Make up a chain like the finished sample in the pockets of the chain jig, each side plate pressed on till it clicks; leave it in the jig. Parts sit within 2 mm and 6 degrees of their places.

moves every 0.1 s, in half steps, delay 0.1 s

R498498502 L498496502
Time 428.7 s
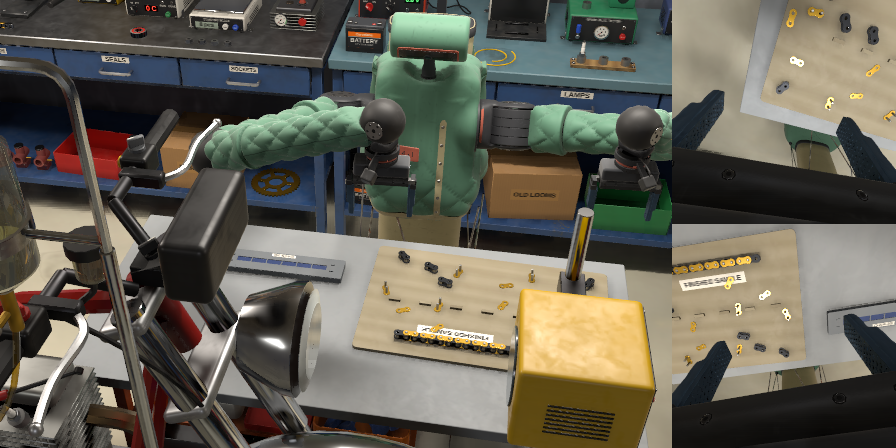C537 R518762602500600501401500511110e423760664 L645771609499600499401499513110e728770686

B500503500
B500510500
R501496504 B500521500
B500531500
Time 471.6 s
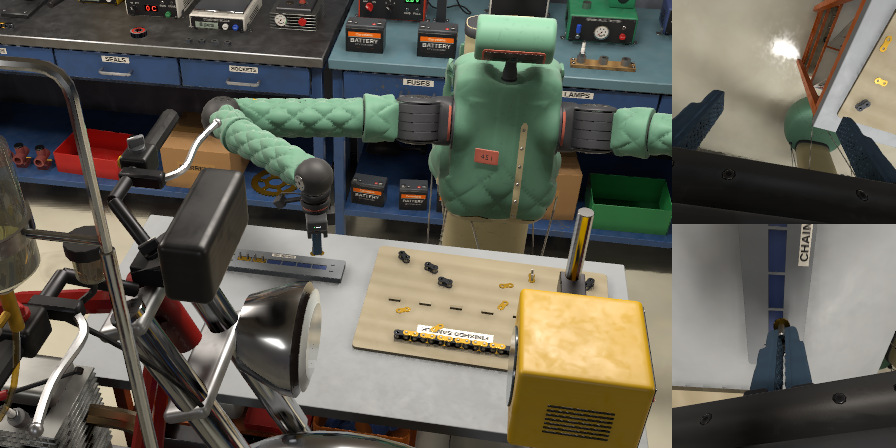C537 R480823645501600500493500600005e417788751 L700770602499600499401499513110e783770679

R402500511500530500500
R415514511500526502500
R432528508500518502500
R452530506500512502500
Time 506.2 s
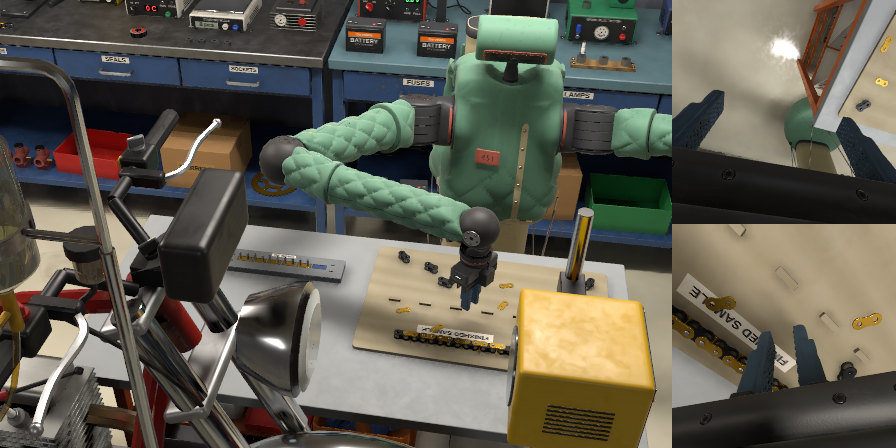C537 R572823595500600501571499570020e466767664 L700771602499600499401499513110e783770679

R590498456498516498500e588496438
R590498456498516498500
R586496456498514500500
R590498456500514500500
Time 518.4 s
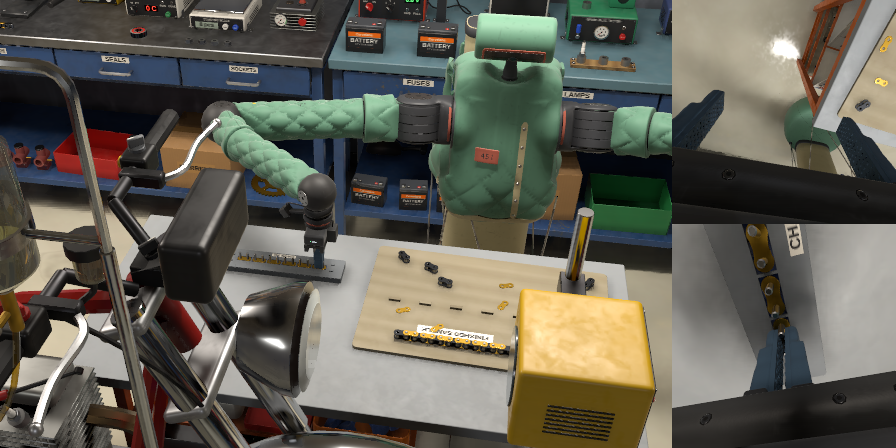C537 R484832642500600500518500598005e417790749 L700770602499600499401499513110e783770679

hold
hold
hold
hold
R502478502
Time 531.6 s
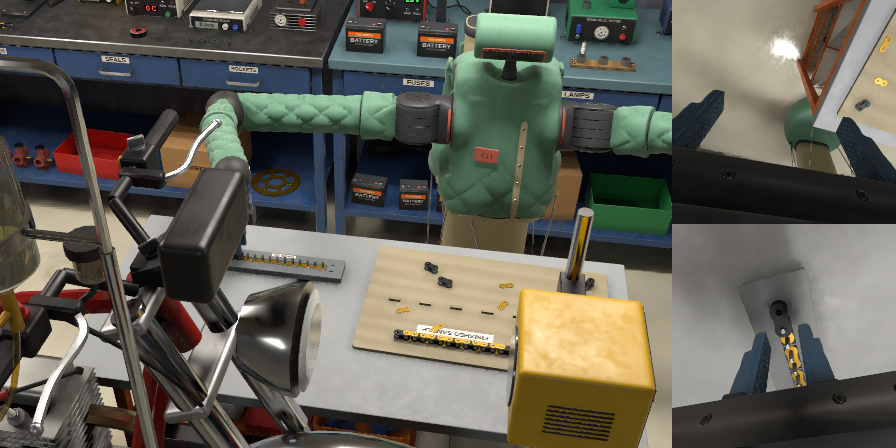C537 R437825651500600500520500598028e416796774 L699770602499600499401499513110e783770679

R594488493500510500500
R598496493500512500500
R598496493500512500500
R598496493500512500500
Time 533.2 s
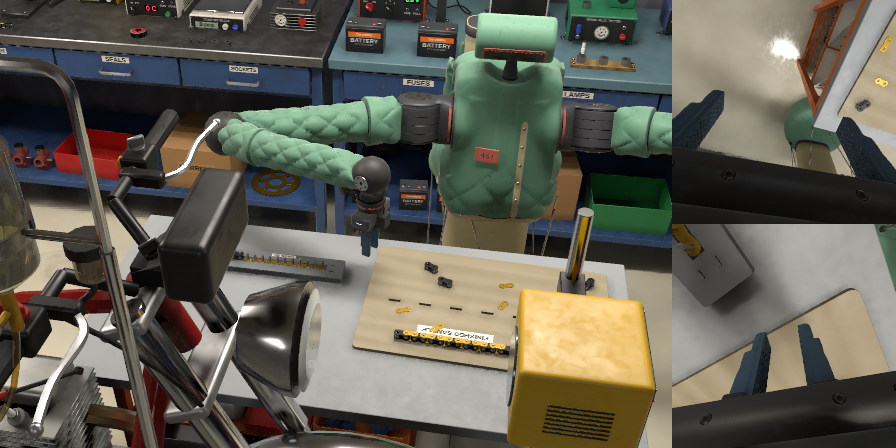C537 R517822645500600500551500586028e421786728 L700771602499600499401499513110e783770679

R598496493500512500500e539482402
R596498491500512498500e542484405
R598500491500510498500e548484402
R584514493500508500500e542494415
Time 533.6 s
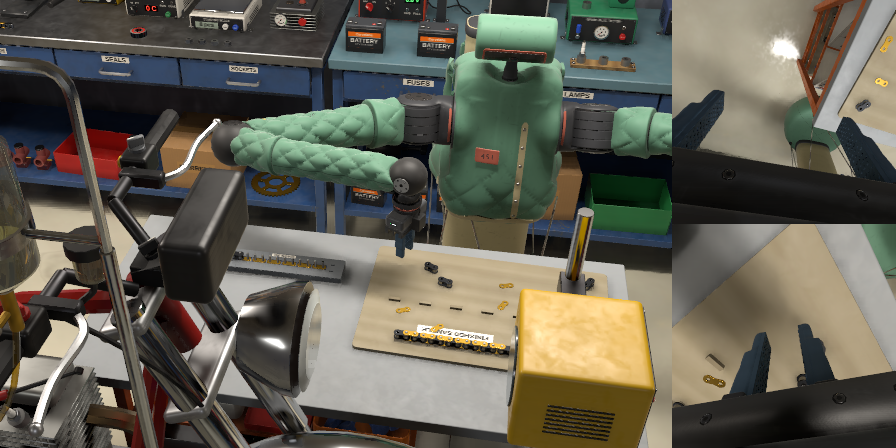C537 R536822643500600500557500582028e429782709 L700770602499600499401499513110e783770679

R570526496500508500500e540502428
R548526497
R533520500500502498500
R514510501
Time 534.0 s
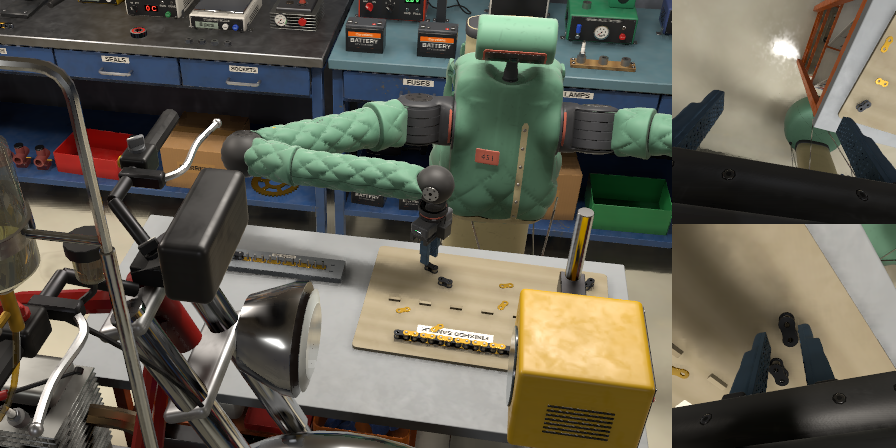C537 R551827641500600500562500579028e437781695 L700771602499600499401499513110e783770679

hold
hold
hold
hold
hold
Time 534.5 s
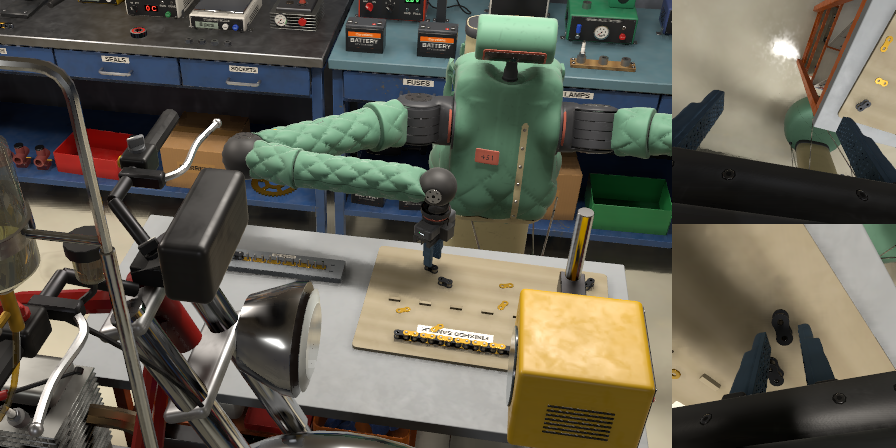C537 R553828641501600500562500579028e438781693 L700770602499600499401499513110e783770679

R496500503
hold
R496500503
hold
hold
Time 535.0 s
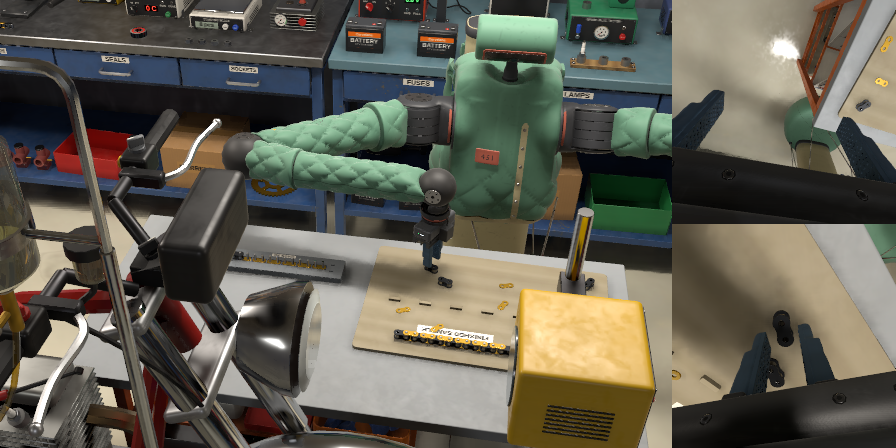C537 R552829641501600500562500579028e438782693 L700771602499600499401499513110e783770679

hold
R498500502500502500500
R498504502
R498510502
R498514502
R498516502
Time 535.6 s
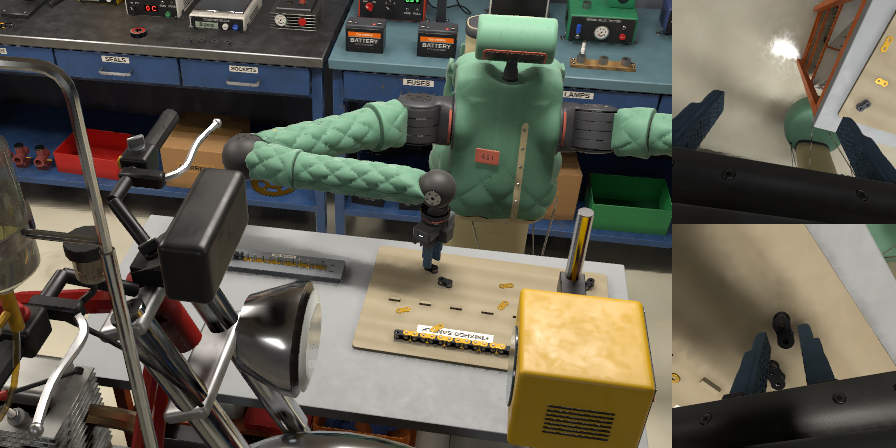C537 R552830641500600500563500578028e437782693 L700771602499600499401499513110e783770679

R500516502
R500512502
R498508502
hold
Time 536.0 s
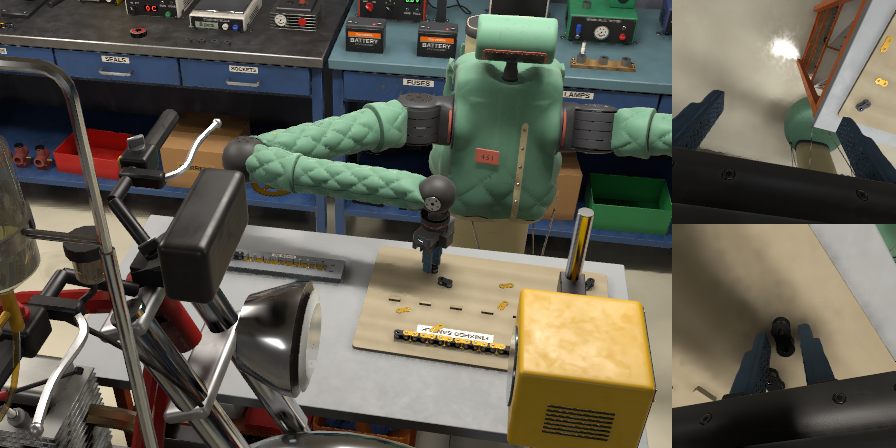C537 R552833641500600500563499578028e437784693 L700771602499600499401499513110e783770679

hold
hold
R498498500500502500472
hold
hold
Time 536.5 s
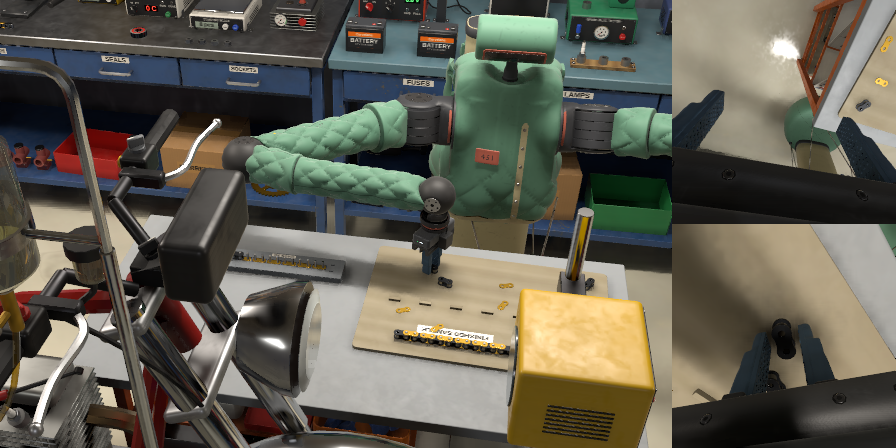C537 R552834641500600500563500577028e437785693 L700771602499600499401499513110e783770679

hold
hold
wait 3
R501476504
R496454503
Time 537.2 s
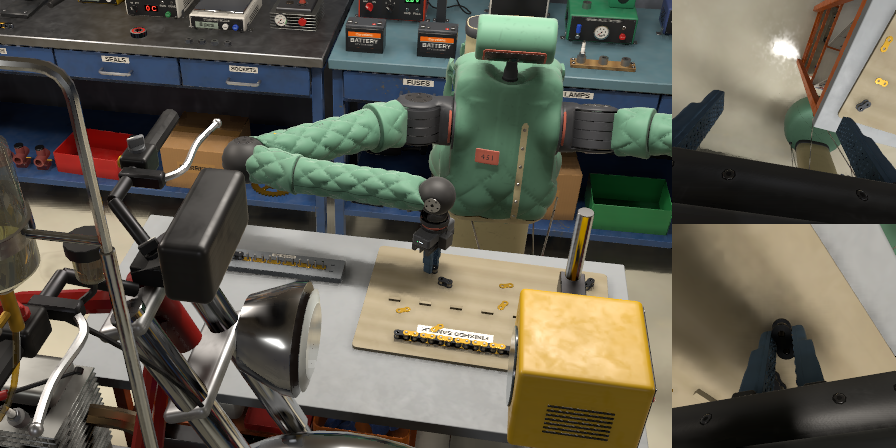C537 R552834641500600500563499577017e437785693 L700771602499600499401499513110e783770679

R476434504498496500500e491474518
R450430507500492500500e477478541
R423450510500490500500e465496563
R407480513500488500500e459516576
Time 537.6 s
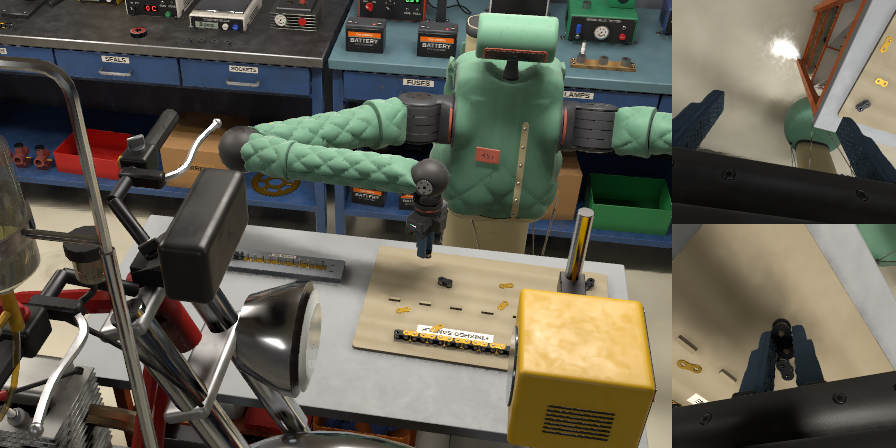C537 R546821642501600500560500580017e435780698 L700771602499600499401499513110e783769679

R398494510500488500500e458522583
R398498508500488500500e462522582
R398500510500486500500e466522583
R399500512500486500500
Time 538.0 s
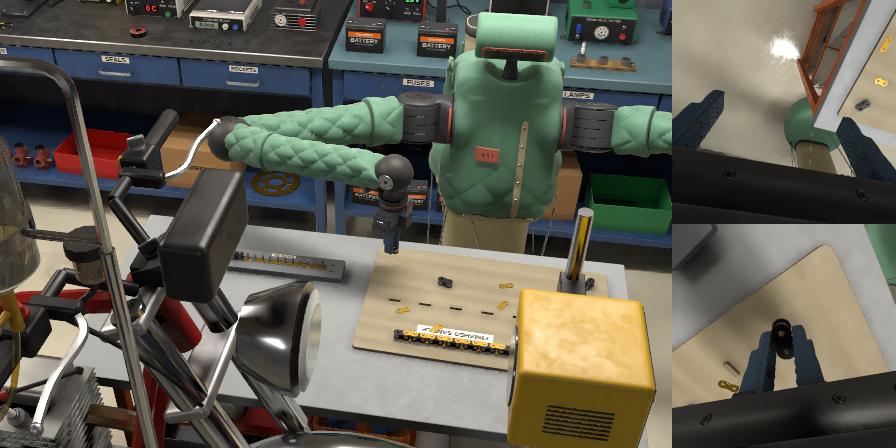C537 R525820643501600500553499585017e426783716 L700770602499600499401499513110e783769679

R400498512500488502500
R402496511500488502500
R398498510500486500500
R400498512500486500500
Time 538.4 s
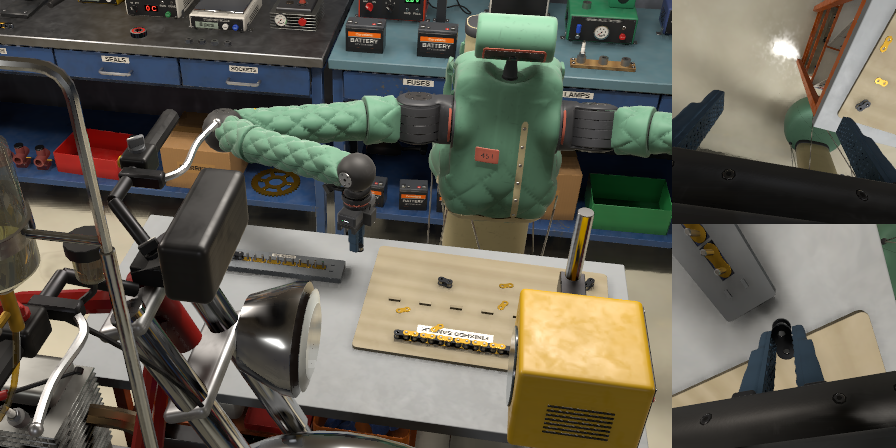C537 R504820645501600500544499590017e420788734 L700770602499600499401499513110e783770679

R398498510498488502500
R400496510498488502500
R400498510500486500500
R400498510500486500500
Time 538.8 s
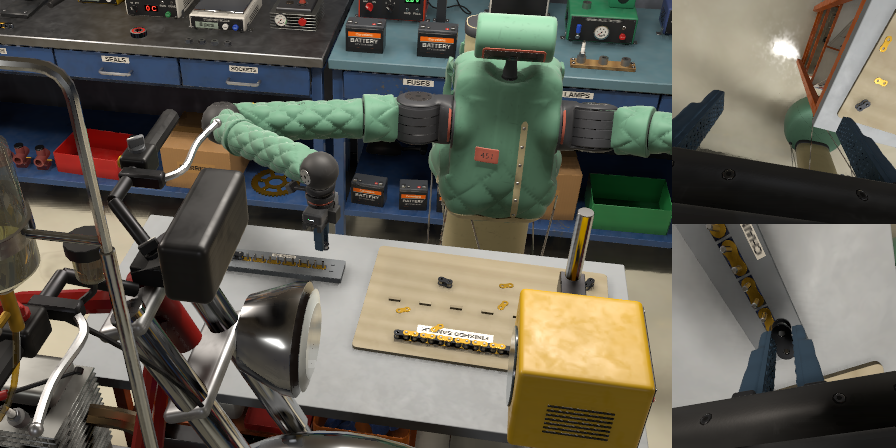C537 R483820647501600500536500593017e417791750 L700770602499600499401499513110e783770679

R400496510500488502500
R400494510500488502500
R400496510500486502500
R406500509498486500500
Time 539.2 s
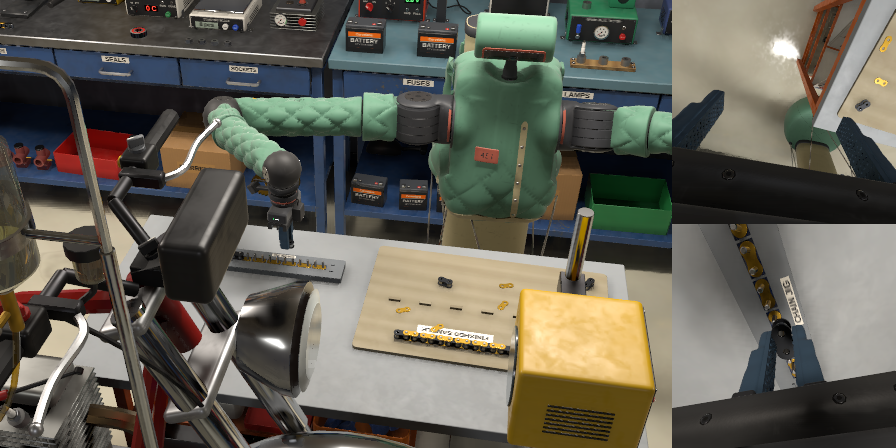C537 R462820649501600500527499596017e416794762 L700770602499600499401499513110e783770679

R412510508498488500500
R428518507500492502500
R448522507500494502500
R467518506
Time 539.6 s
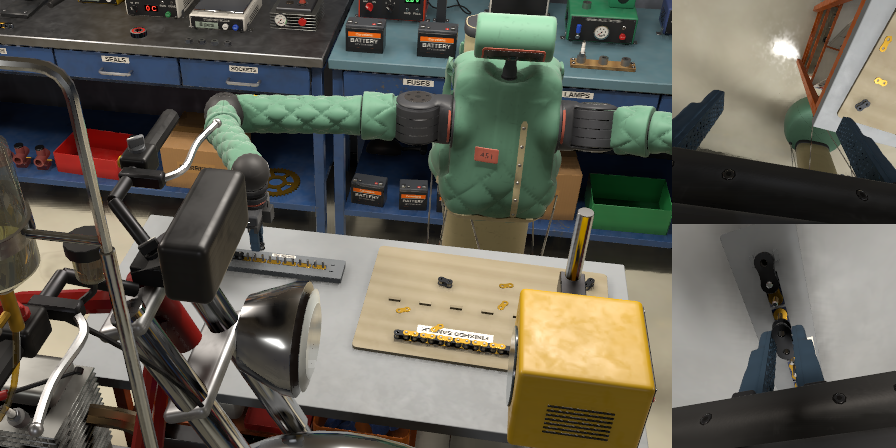C537 R445824650501600500519500598017e416795770 L699770602499600499401499513110e783770679

R484508503
hold
hold
hold
hold
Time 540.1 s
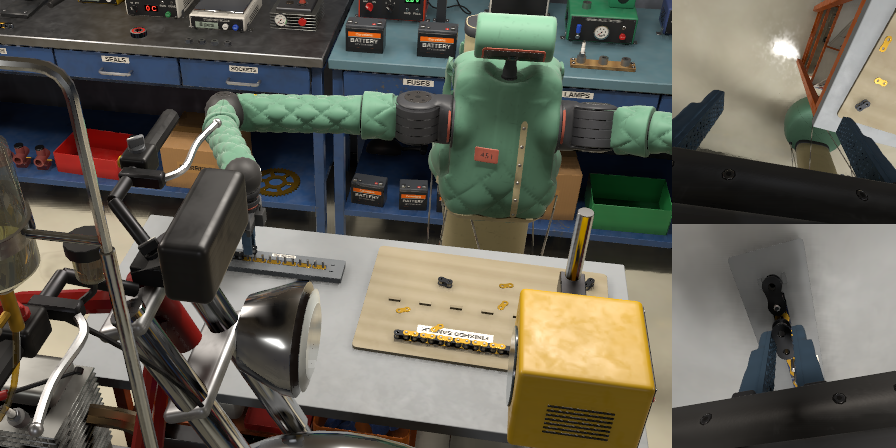C537 R441826650501600500518500598017e416796772 L699770602499600499401499513110e783770679

hold
R506496501
hold
hold
hold
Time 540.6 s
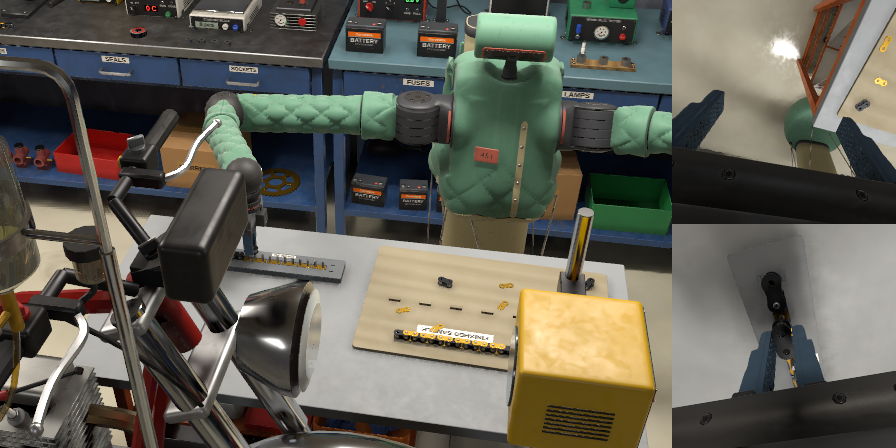C537 R442826650501600500518500598017e416795772 L699770602499600499401499513110e783770679

R503496504
R503498504
R502500502
R502502502
hold
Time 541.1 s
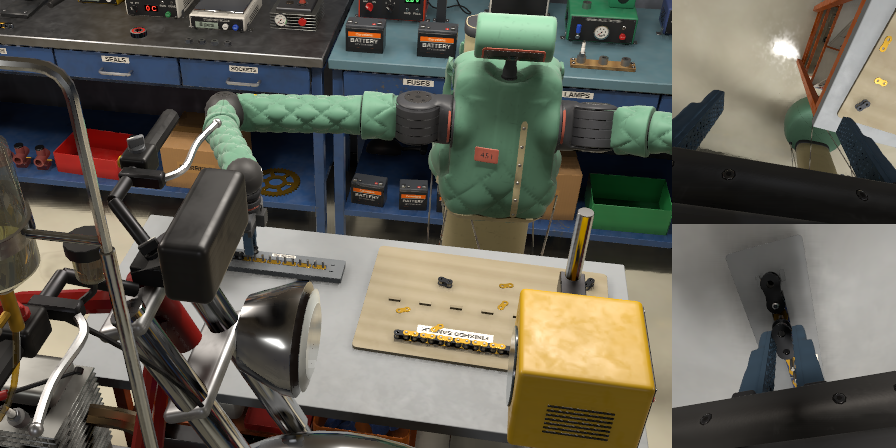C537 R442826650501600500518500598017e416796772 L699770602499600499401499513110e783770679

hold
hold
R502496500
R502498500
hold
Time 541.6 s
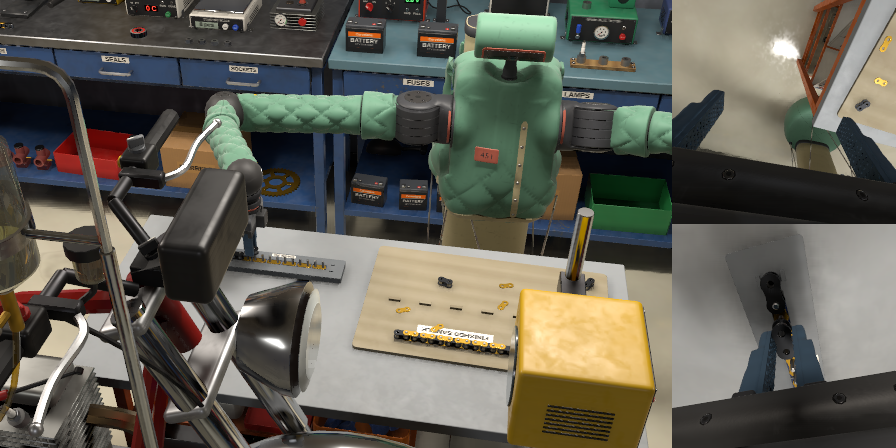C537 R442827650501600500518500598017e416796772 L699770602499600499401499513110e783770679

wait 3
R500496502
R500498502
hold
R502500502
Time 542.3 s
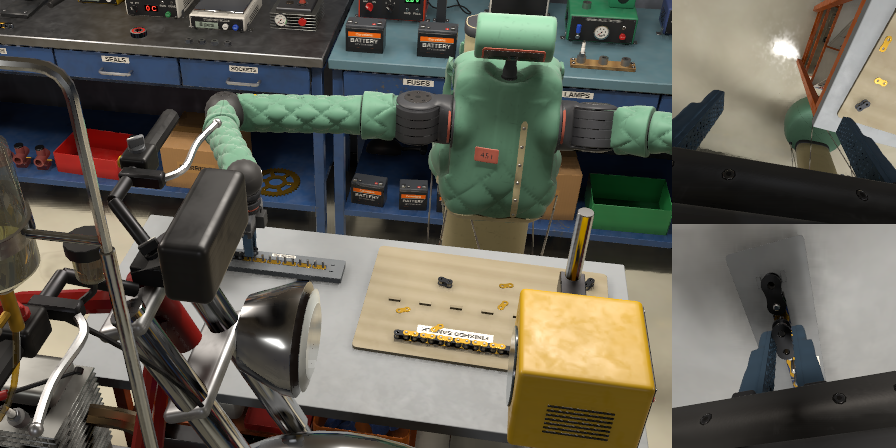C537 R442827650501600500518500598017e416796772 L699770602499600499401499513110e783770679

R502500502
R502500502
hold
R502500502
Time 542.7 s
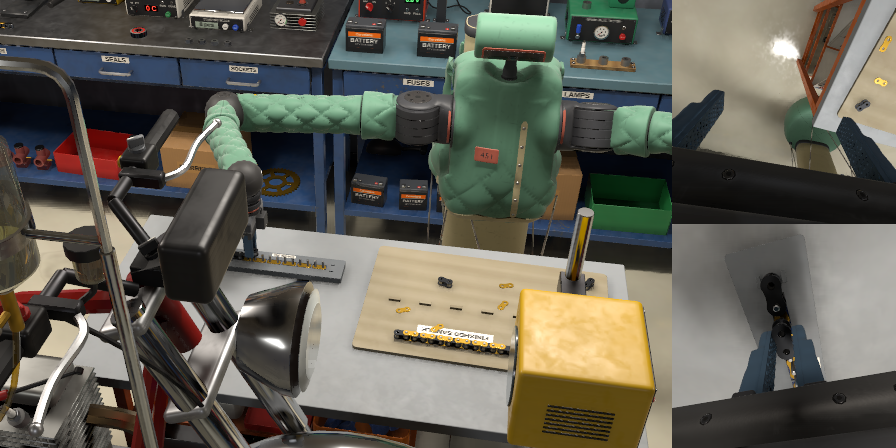C537 R442828650501600500518500598017e416796772 L699770602499600499401499513110e783770679

R502502502
R502502502
R502502502
R502502502
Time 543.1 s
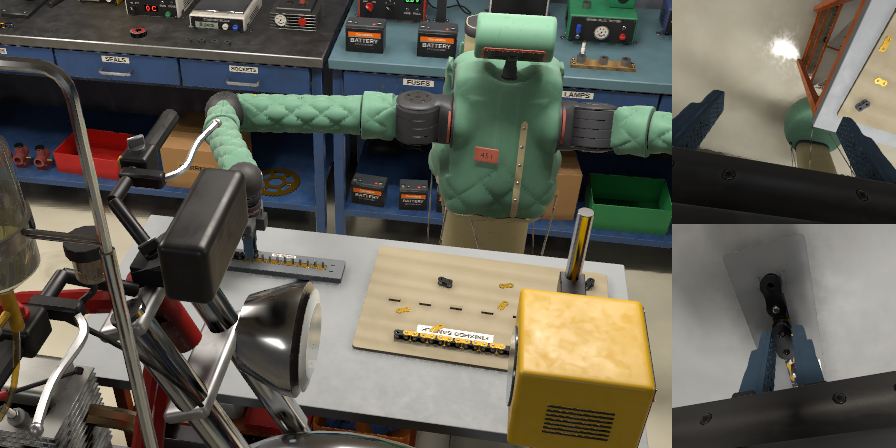C537 R442829650501600500518500598017e416796772 L699770602499600499401499513110e783770679

R502504502
R502504502
R502502502
R502502502
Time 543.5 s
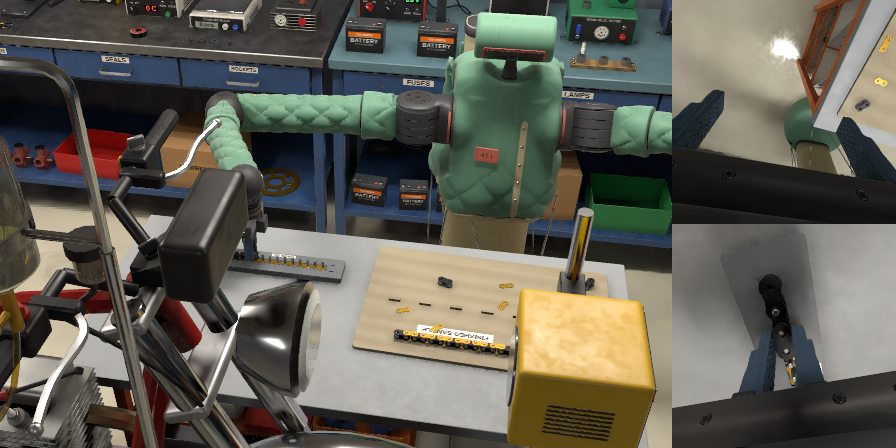C537 R442830650501600500518500598017e416796772 L699770602499600499401499513110e783770679

R500502502
R500502502
R502500502
R502500502
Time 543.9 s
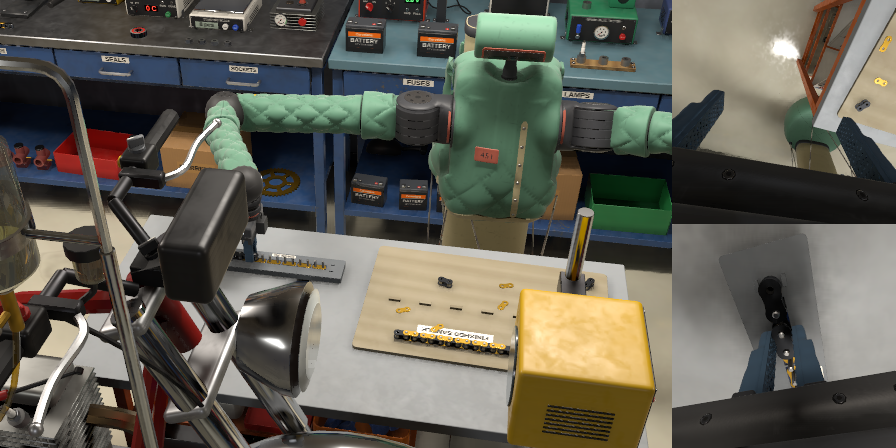C537 R442831650501600500518500598017e416796773 L699770602499600499401499513110e783770679

R502500502
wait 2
R502500502500500500515
R502500502500500500511
hold
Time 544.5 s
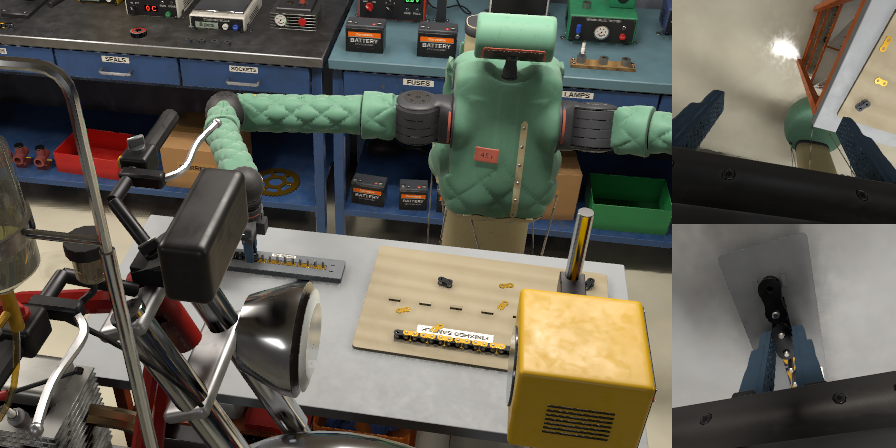C537 R442832650500600500518500598017e416796773 L699770602499600499401499513110e783770679

hold
hold
hold
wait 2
R501476504e499510484 Le492508491
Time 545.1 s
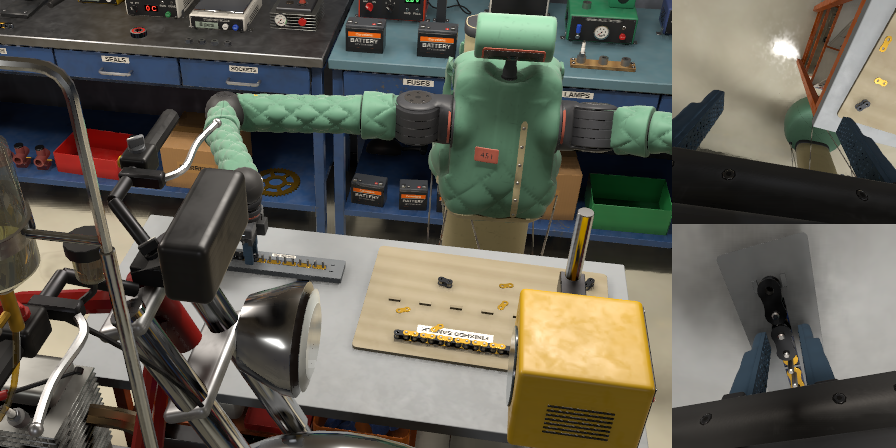C537 R442832650501600500518500598028e416796773 L699770602499600499401499513110e783770679

R507456503
R532450496500502500500
R563456489500506500500
R585472485500508500500
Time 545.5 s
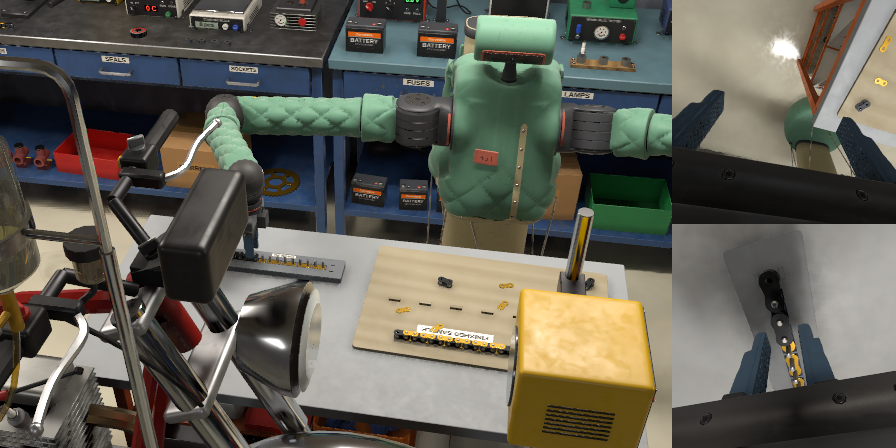C537 R443827650501600500518500598028e416797771 L699770602499600499401499513110e783770678

R596486483500508500500
R598496482500506500500
R601498484500506500500
R597496485500508500500
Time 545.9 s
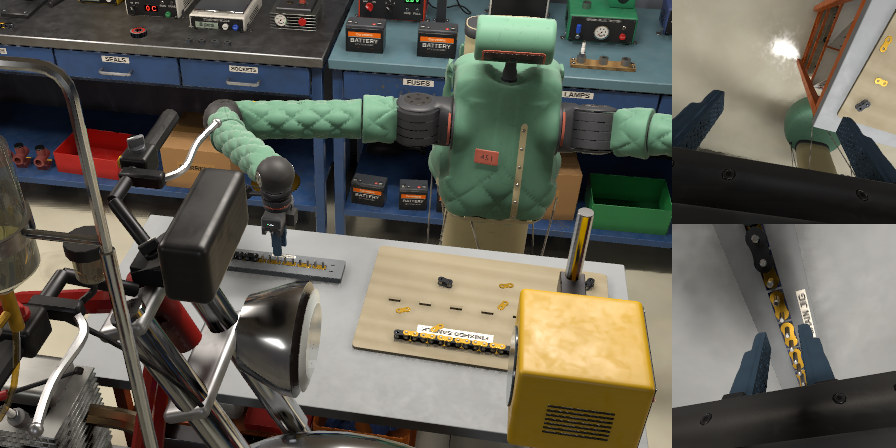C537 R463823646500600500524500597028e416796760 L700770602499600499401499513110e783770678

R598496482500508500500
R596496481500508500500e509490423
R596496483500508498500
R596496483500508498500
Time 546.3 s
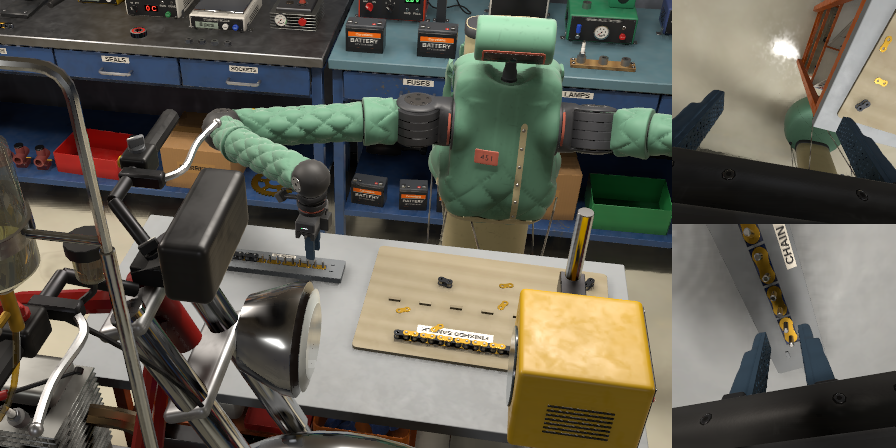C537 R483823642500600500529500596028e417795747 L700770602499600499401499513110e783770678

R599498484500506500500
R597496485500506500500
R597496485500508500500e525490410
R599498484500508498500e529488410
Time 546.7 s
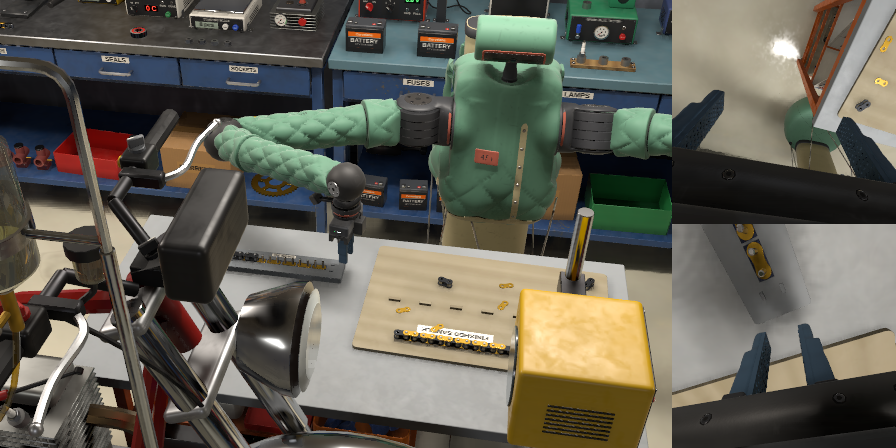C537 R503823638500600500534500594028e420794731 L700770602499600499401499513110e783770679

R595498483500508498500e533492409
R595498485500508500500e534492409
R597498485500508500500e540492406
R597498485500506500500e542492407
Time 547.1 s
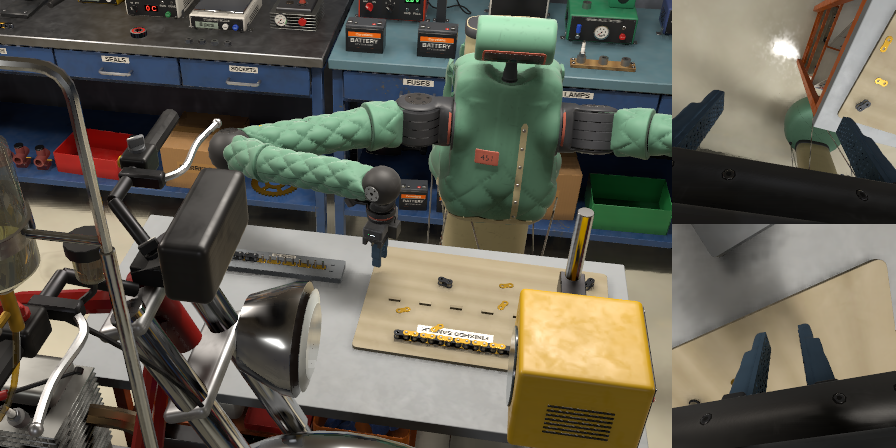C537 R523823635500600500540500592028e426791713 L700770602499600499401499513110e783770679

R595498485500506498500
R595498485500508498500
R593500485500508498500
R581510486500506500500
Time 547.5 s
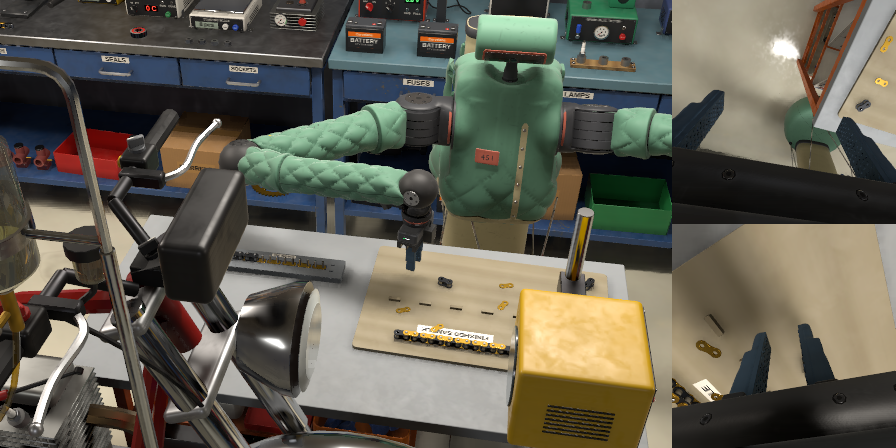C537 R543823631500600500545499590028e436789694 L700771602499600499401499513110e783770679

R565524488498504500500e544504439
R547526492
R530518495500502498500
R514510500500502498500
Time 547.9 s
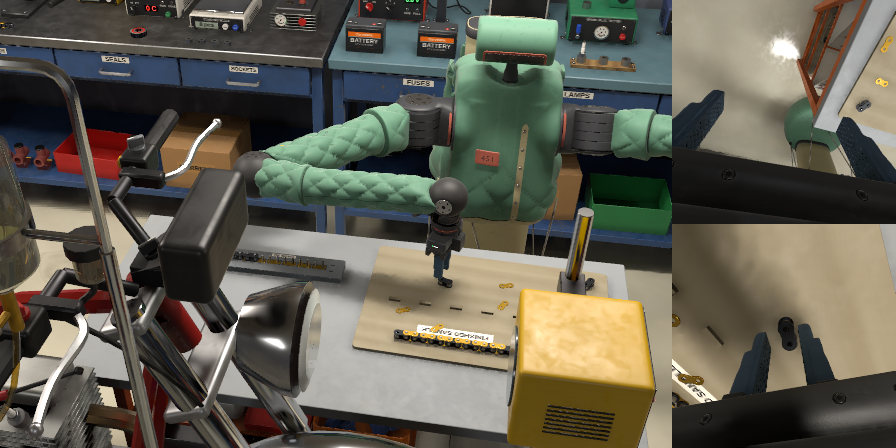C537 R558827628500600500547500588028e445789682 L700771602499600499401499513110e783771679

hold
hold
hold
hold
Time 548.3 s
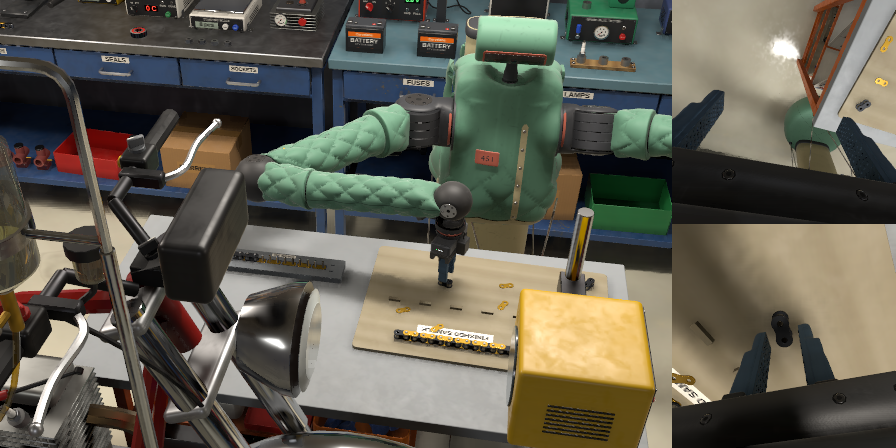C537 R560829628500600500548500588028e446790680 L700770602499600499401499513110e783771679

hold
R494498503
hold
hold
hold
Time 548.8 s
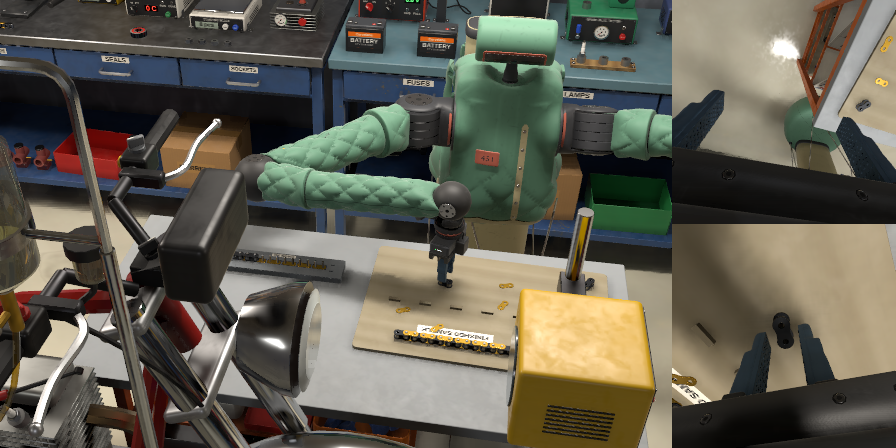C537 R559829628501600500548500588028e446790681 L700771602499600499401499513110e783771679

R500502500
R500506500
R500510500500502500500
R500512500
R500516500
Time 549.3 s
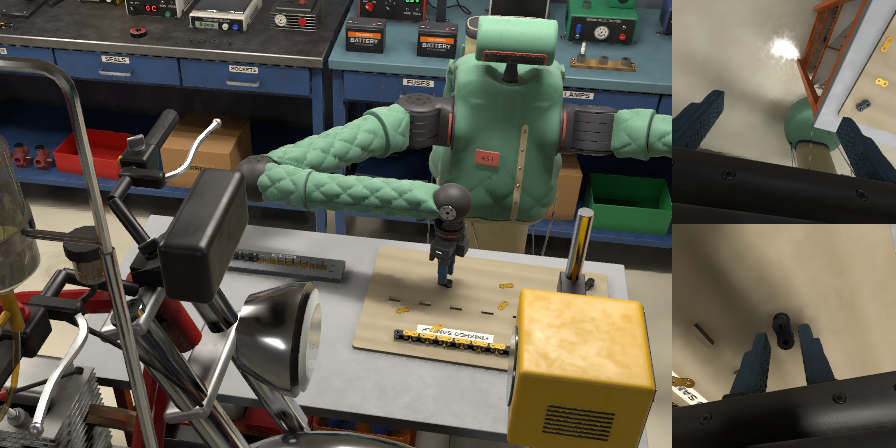C537 R560830628500600500549500587028e446791680 L700771602499600499401499513110e783771679

R498516500
R498512502
R498506502
R500502502
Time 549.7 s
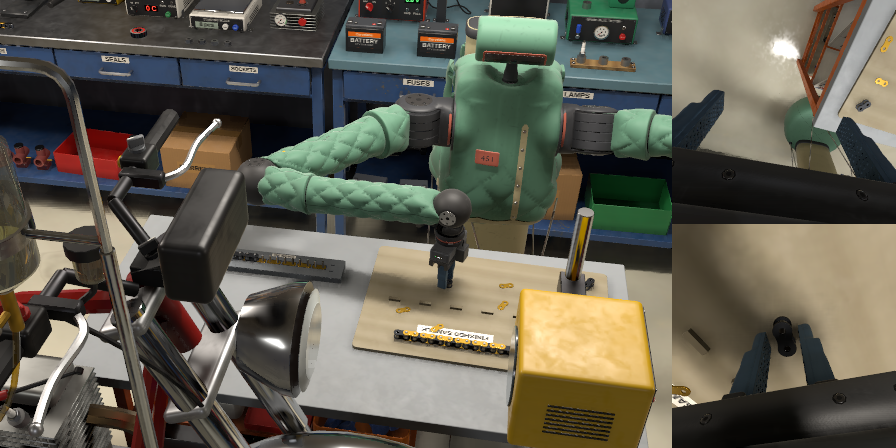C537 R560834627500600500549500587028e446792680 L700771602499600499401499513110e783771679

hold
R498498502
hold
R498498502500500500472
hold
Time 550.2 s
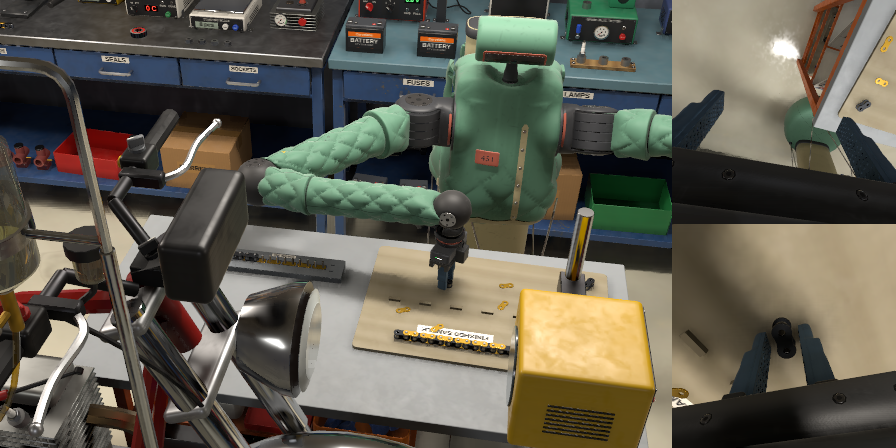C537 R560834627500600500549500587028e446793680 L700771602499600499401499513110e783771679

hold
hold
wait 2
R498476502
R494454503
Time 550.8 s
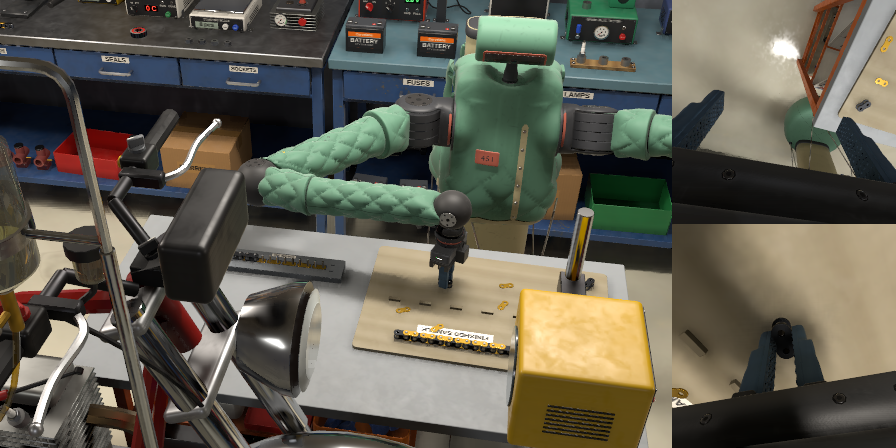C537 R560834627500600500549500587017e446793680 L700771602499600499401499513110e783771679

R475434507500498500500e490472514
R451428513500496500500
R428448519500494500500
R409476522500492500500
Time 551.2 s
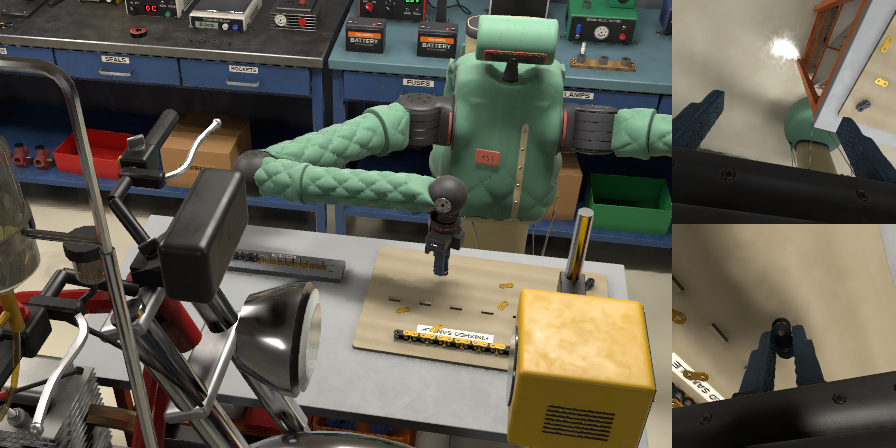C537 R555823628500600500548500588017e443787684 L700770602499600499401499513110e783770679

R402494520500492500500
R398498520500490500500
R400500520500490500500e456512583
R402498520500492500500e463508580
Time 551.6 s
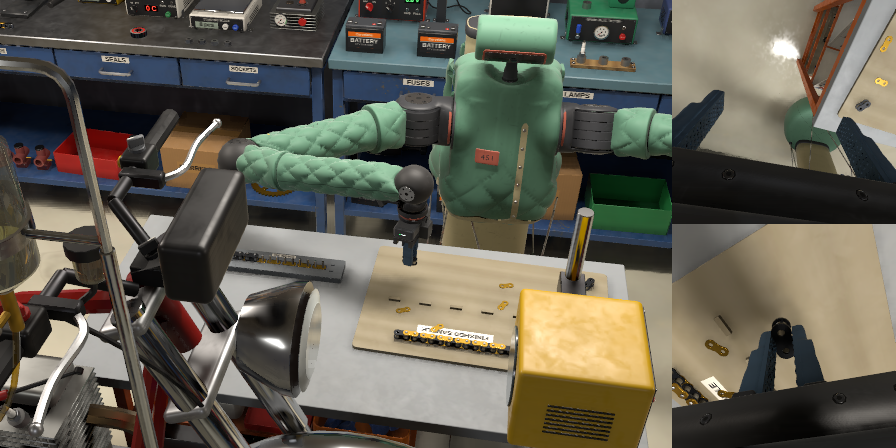C537 R536820632501600500542500591017e432789701 L700770602499600499401499513110e783770679

R400498520500492500500e464514582
R400496522500490500500e468512581
R400498522500490502500
R400498520500492502500
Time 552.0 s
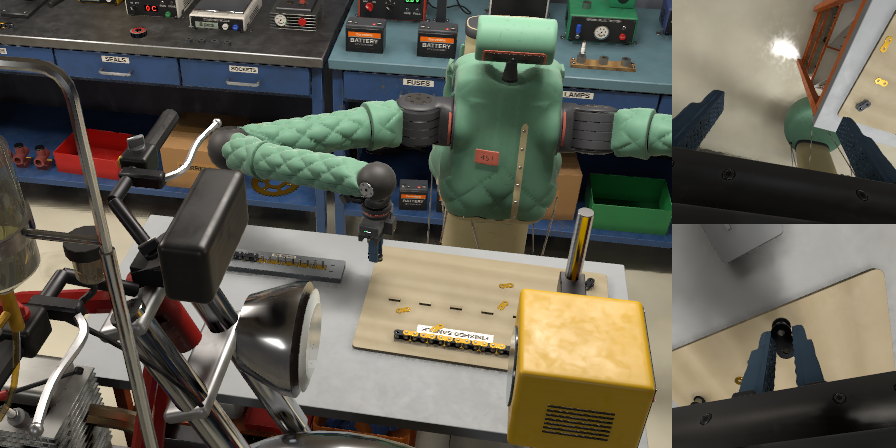C537 R515820636501600500536500593017e424791720 L700770602499600499401499513110e783770679

R404496519500492500500
R404498519500492500500
R402498521500490500500
R400496522500490502500
